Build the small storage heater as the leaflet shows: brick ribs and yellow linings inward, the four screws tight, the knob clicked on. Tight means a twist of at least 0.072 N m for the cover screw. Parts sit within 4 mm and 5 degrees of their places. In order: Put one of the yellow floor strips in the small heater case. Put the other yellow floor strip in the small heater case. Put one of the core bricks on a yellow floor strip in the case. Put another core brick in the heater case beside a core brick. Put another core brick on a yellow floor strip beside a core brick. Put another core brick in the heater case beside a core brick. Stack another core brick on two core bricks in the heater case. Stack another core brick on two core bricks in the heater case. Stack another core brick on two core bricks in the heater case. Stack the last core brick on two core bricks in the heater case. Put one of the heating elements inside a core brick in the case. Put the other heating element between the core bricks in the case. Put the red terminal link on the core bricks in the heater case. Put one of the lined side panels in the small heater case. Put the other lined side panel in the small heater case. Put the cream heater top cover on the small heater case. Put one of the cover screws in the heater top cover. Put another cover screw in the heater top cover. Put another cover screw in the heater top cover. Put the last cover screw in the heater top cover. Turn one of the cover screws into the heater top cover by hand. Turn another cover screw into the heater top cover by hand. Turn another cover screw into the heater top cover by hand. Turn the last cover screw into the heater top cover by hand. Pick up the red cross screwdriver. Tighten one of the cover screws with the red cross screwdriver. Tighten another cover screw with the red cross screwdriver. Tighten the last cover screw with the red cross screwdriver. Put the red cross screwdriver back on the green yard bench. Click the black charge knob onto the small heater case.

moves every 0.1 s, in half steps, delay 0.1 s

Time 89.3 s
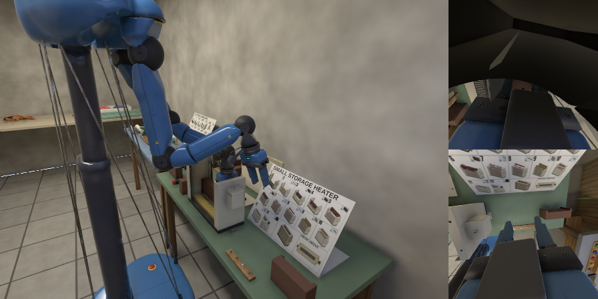C519 R536602450529596498562479424047e445577454 L503648503500600501415500447040e434557527

hold
hold
hold
hold
L500496498500500500514
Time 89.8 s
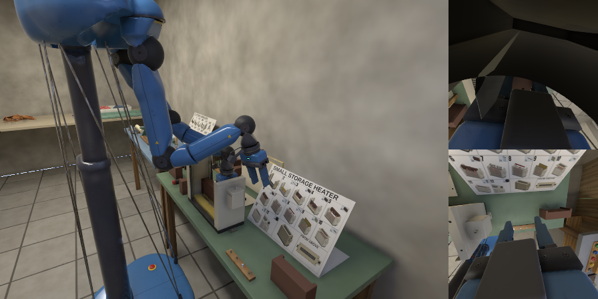C519 R536602450529596498562479424047e445577454 L503650503500600501415500447040e434557527

L500496500500500500507
hold
hold
hold
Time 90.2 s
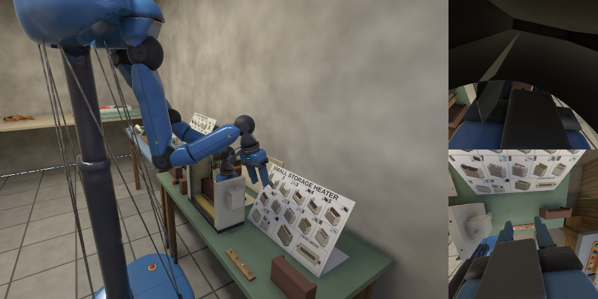C519 R536602450530596498562479424047e445577454 L503650503500600501415500447045e436555526

L496498501
R500494500
hold
hold
